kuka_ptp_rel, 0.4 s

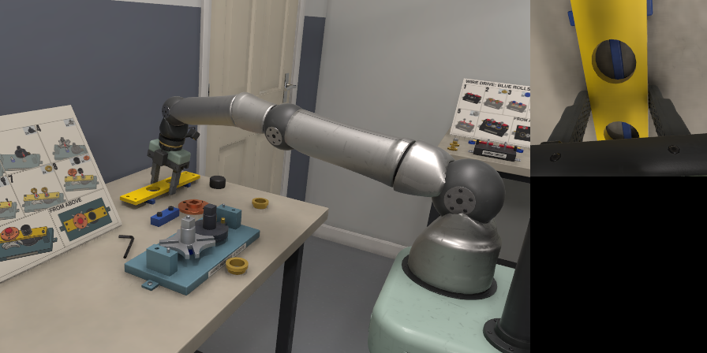R joints 10 79 -18 23 20 68 77, 805 -169 881, 20 -1 -98, -98 7 -20, 56. Torso joints 545. Camera 52 833 1360, 38 -86 -33, -90 -43 8

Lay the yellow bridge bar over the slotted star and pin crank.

PTP_REL {A1 -0.02, A2 -0.71, A3 -0.01, A4 0.12, A5 -0.08, A6 0.59, A7 0.03}
GRIP(46.1)
